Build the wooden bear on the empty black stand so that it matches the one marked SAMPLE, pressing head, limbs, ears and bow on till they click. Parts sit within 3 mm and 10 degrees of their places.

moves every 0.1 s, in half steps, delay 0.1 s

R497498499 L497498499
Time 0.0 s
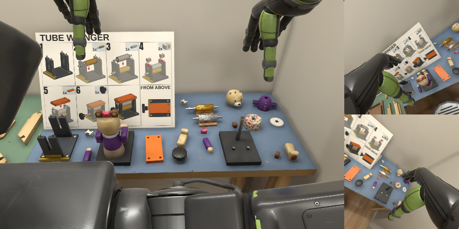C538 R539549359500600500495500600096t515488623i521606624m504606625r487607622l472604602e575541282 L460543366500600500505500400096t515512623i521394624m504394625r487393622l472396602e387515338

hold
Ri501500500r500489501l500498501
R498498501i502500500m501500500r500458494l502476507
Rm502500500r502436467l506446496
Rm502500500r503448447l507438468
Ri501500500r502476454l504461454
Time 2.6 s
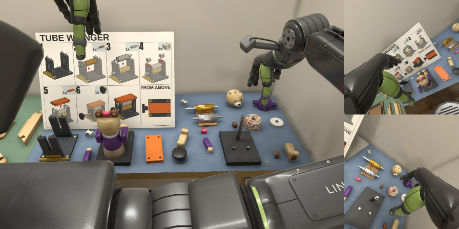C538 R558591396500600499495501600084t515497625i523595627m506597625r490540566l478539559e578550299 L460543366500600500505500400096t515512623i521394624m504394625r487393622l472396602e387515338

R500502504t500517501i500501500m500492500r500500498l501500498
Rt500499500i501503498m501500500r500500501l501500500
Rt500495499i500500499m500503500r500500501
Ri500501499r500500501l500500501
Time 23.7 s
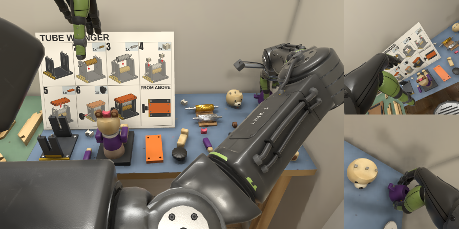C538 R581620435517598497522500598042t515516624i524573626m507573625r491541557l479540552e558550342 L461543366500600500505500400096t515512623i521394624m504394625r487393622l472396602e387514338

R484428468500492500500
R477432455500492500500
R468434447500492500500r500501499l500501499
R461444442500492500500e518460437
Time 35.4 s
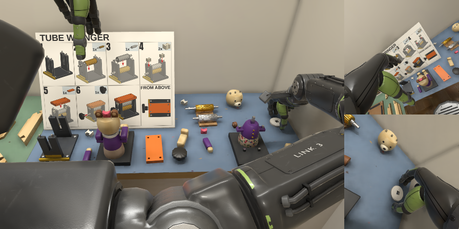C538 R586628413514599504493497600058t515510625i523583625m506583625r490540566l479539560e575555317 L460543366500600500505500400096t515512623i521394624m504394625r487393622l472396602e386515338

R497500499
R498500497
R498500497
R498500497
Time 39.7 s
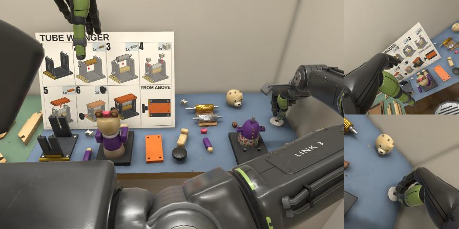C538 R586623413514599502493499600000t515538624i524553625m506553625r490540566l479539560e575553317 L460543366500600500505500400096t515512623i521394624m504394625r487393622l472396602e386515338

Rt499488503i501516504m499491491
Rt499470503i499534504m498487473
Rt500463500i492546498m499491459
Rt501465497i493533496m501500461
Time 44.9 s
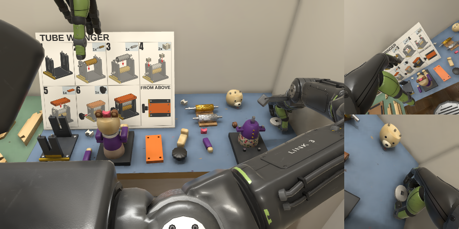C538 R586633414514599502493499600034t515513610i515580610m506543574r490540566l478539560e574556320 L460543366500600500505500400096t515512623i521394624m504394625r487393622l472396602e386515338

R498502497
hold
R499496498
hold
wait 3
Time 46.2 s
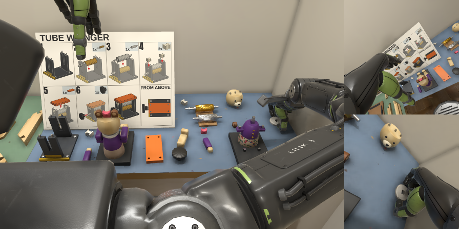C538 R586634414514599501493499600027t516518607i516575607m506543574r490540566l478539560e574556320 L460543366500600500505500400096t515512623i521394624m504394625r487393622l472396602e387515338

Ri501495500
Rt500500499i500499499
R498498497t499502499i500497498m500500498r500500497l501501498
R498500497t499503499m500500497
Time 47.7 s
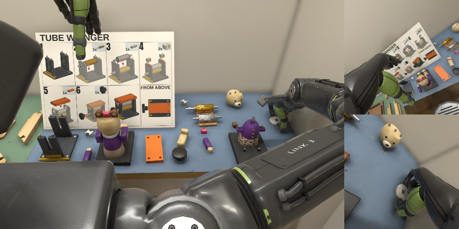C538 R586633414514599502493499600024t516520606i517573607m507543565r490541558l478541553e574556321 L460543366500600500505500400096t515512623i521394624m504394625r487393622l472396602e387515338

R499488498
R497482499
R497478499
R499478498
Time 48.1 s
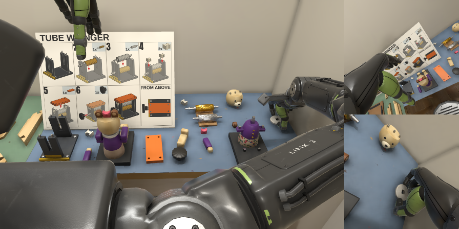C538 R586632414514599501493500600024t516520607i517573607m507544564r490541558l478541552e574556320 L461543366500600500505500400096t515512623i521394624m504394625r487393622l472396602e387515338

R498478497
R498480497
R498478497
R498478497
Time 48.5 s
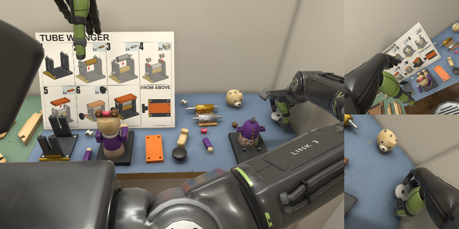C538 R586628414514599502493499600024t516520607i517573607m507544564r490541558l478541552e574555319 L460543366500600500505500400096t515512623i521394624m504394625r487393622l472396602e386515338

R498478497
R499480498
R499486498
hold
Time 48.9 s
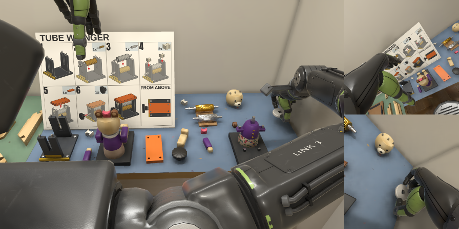C538 R586624414514599502493499600024t516520607i517573607m507544564r490541558l478541552e575554318 L460543366500600500505500400096t515512623i521394624m504394625r487393622l472396602e386515338

hold
hold
R496484497
R495470496
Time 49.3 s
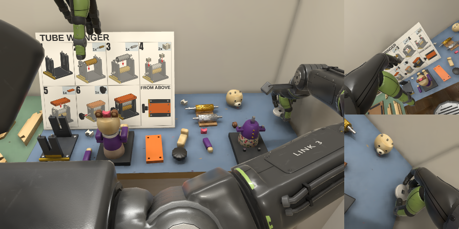C538 R586623414514599501493500600024t516520607i517573607m507544564r490541558l478541552e575553318 L460543366500600500505500400096t515512623i521394624m504394625r487393622l472396602e386515338

R489456492
R482448487
R473448485500502500500
R469456481500506500500
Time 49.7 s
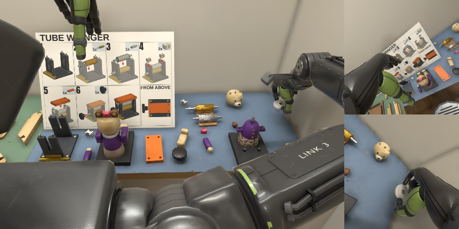C538 R584614412514599502493499600024t516520607i517573607m507544564r490541558l478541552e575551315 L460543366500600500505500400096t515512623i521394624m504394625r487393622l472396602e386515338

R462462473500508500500
R456464467500510500500
R455468463500512500500e500480468
R453476460498512501500t501505499i501496500r500501500
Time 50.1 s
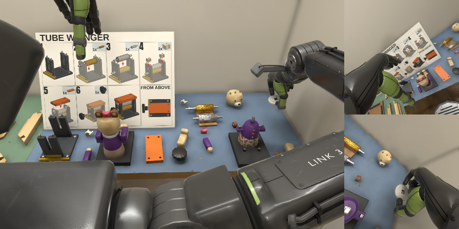C538 R576606406514599501500499600024t516520607i517573607m507544564r490541558l478541552e576548308 L460543366500600500505500400096t515512623i521394624m504394625r487393622l472396602e386515338

R452484458497510499500
R454492459499508498500
R454496459500508500500
R454498459498510501500
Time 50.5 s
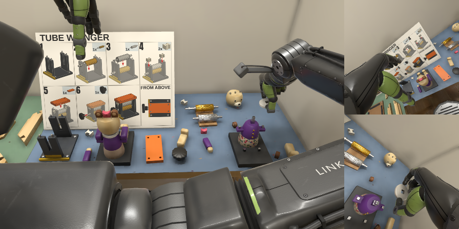C538 R566604398515599500507499600024t517520607i517573608m507544564r490542558l478541552e576544301 L460543366500600500505500400096t515512623i521394624m504394625r487393622l472396602e387515338

R455500461498508501500
R458500462500506500500
R469500469500506500500
R480500481
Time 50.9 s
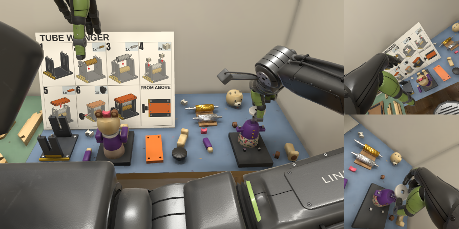C538 R557604389514599499513499599024t517520607i517573608m507544564r490542558l478541552e576543296 L460543366500600500505500400096t515512623i521394624m504394625r487393622l472396602e387515338

R489500492
R495498498
hold
hold
hold
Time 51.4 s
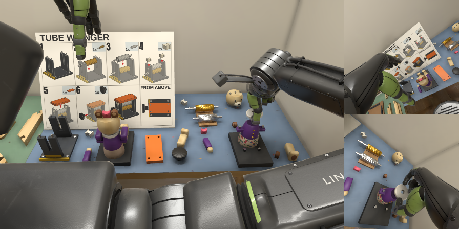C538 R555605388514599499514499599024t517520607i517573608m507544564r490542558l478541552e576543295 L460543366500600500505500400096t515512623i521394624m504394625r487393622l472396602e387515338

R499498498500500504500
R501498497501500511500
R501498497501500513500
R501500497500500512500
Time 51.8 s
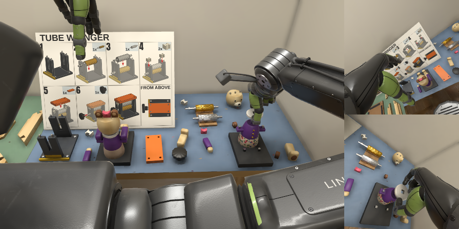C538 R556604387509600499514499599024t517520607i517573608m507544564r490542558l478541552e577544294 L460543366500600500505500400096t515512623i521394624m504394625r487393622l472396602e387515338

R500500500501498511500
R498500501501498511500
R497502499
R499504498
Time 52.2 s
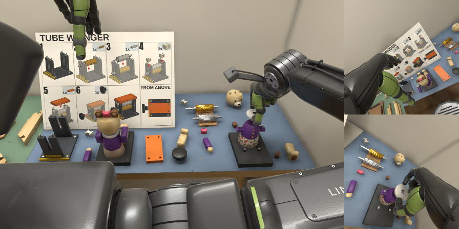C538 R556605387501600500514500599024t517520607i517573608m507544564r490542558l478541552e578547292 L460543366500600500505500400096t515512623i521394624m504394625r487393622l472396602e387515338

R499506498
R498506501
R498506501
R497506499
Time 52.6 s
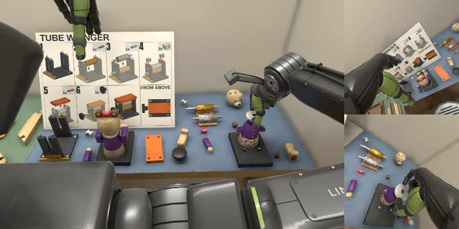C538 R556607387501600499514500599024t517520607i517573608m507544564r490542558l478541552e578548292 L460543366500600500505500400096t515512623i521394624m504394625r487393622l472396602e387515338

R496506497
R497504499
R497504499
R497504499
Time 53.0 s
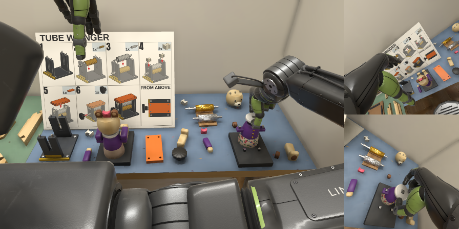C538 R556608387501600499514500599024t517520607i517573608m507544564r490542558l478541552e578548293 L460543366500600500505500400096t515512623i521394624m504394625r487393622l472396602e387515338

R497506499
R500506500
R500506500
R500504500
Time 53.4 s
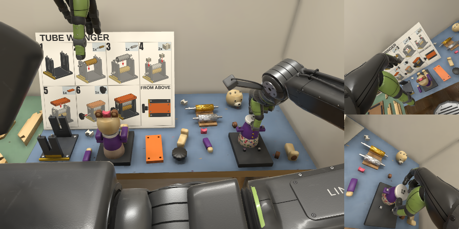C538 R556610387501600499513500599024t517520607i517573608m507544564r490542558l478541552e579549293 L460543366500600500505500400096t515512623i521394624m504394625r487393622l472396602e387515338

R497504499
R497504499
R497502499
R497498499
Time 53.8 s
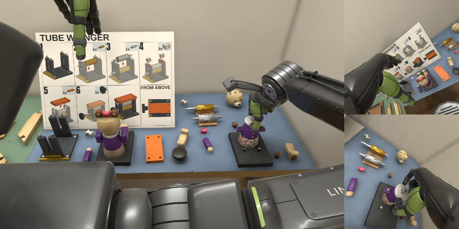C538 R556611387501600500514500599024t517520607i517573608m507544564r490542558l478541552e579550293 L460543366500600500505500400096t515512623i521394624m504394625r487393622l472396602e387515338

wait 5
Rt500503499
Rt500501499i500498499
Rt500499500i500501500
Rt498497500i500503500
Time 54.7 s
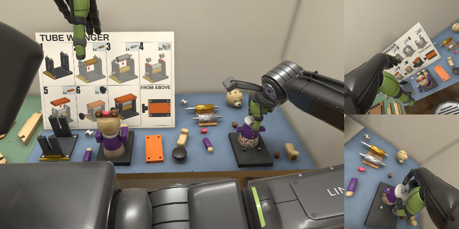C538 R555611387501600500514500599024t517520607i517573608m507544564r490542558l478541552e579550293 L460543366500600500505500400096t515512623i521394624m504394625r487393622l472396602e387515338

Rt499495501i500505500
Rt499494502i499507502m500499504r500499502l500500502
Rt500496502i499504502m500500506r500497503l501497503
Ri499502501m500499507r500499506l501498504
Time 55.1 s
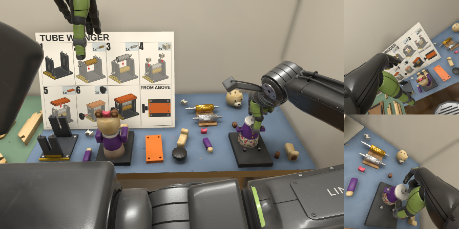C538 R555611387501600499514500599032t516515608i517579609m507544566r490541559l478541553e579550293 L460543366500600500505500400096t515512623i521394624m504394625r487393622l472396602e387515338

Ri499500500m500500506l500499502
Rl500500502
Rr500500502l500500502
Rm499500501r500500502
Rl500500502
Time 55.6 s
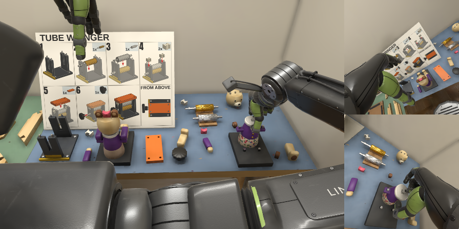C538 R555611387501600499514500599033t516514609i515580610m507544573r490541564l478539557e579550293 L460543366500600500505500400096t515512623i521394624m504394625r487393622l472396602e387515338

R499496498
R500480500r500500501l501500502
R498462501t499499502i500502502
R498454508501504502500
R496454518501506502500t500498503i500503505
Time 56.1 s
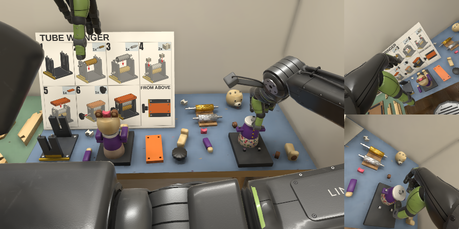C538 R556607387501600500514500599034t516513609i515580610m506543574r490541566l479539560e578548292 L461543366500600500505500400096t515512623i521394624m504394625r487393622l472396602e387515338

R498466538500510500500t500498503e490478535
R498482558500512500500t500498503e478456556
R496490571500512500500t500498504i500503504e469450568
R497492582501512502500t500498504i500503504e463454578
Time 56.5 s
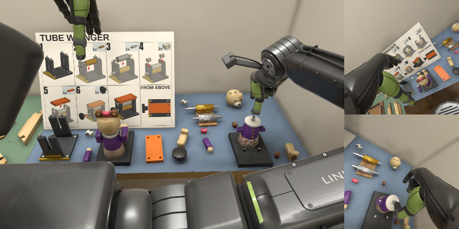C538 R556600395500600500520500598038t515511613i515583615m506543574r490541566l479539560e576543300 L461543366500600500505500400096t515512623i521394624m504394625r487393622l472396602e387515338

R500498587503514501500t500497504i500503505
R500504587503514501500t500496506i500503505
R498510583502514499500i500502504
R499516581502514499500t499496506i500503505
